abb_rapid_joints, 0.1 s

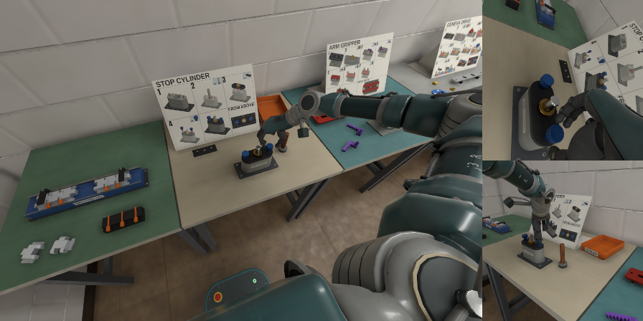R joints 92 71 -116 94 118 -38 -51, 512 -294 128, -1 -1 -100, 56 83 -2, 34, tips 14 22 124, 24 70 125, 6 71 125, -10 40 66, -22 39 60. Torso joints 811. Base. Head -20 55. Camera 120 -31 671, 54 -19 -82, -34 -94 0
MoveAbsJ [92.1,70.9,-115.9,94.5,118.4,-38.1,-51.1], vmax, fine, tool0;
g_MoveTo 33.5;
Set_thumb [14.4,22.3,124.1];
Set_index [23.7,70.4,124.9];
Set_middle [6.5,71.2,125.0];
Set_ring [-9.7,40.0,66.0];
Set_little [-21.5,38.9,59.7];
Set_torso [810.5];
Set_base [0.0,0.0,0.0];
Set_head [-20.1,54.9];

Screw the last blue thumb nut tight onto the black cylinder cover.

MoveAbsJ [86.4,65.6,-108.5,83.9,129.9,-55.3,-79.3], vmax, fine, tool0;
g_MoveTo 33.6;
Set_thumb [13.8,21.6,124.2];
Set_index [23.6,70.1,124.9];
Set_middle [6.5,71.3,125.0];
Set_ring [-9.8,40.1,66.1];
Set_little [-21.4,38.9,59.7];
Set_base [-0.1,0.0,0.0];
